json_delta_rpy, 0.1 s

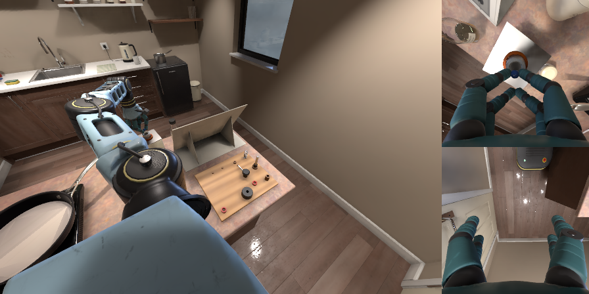R 485 -239 1285, 0 0 -100, 0 100 0, 112, tips 19 -66 131, 19 66 131, -19 66 131, -19 -66 131. L 66 796 1109, 0 0 -100, -74 -67 0, 9, tips 18 12 131, 19 -14 131, -19 -6 130, -19 6 130. Base. Head 58 45. Camera 95 72 1576, 38 60 -71, 85 -53 0

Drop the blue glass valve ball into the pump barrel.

{"left": {"position": {"x": 0.0, "y": -0.2, "z": -3.0}, "grip": 0.00}}
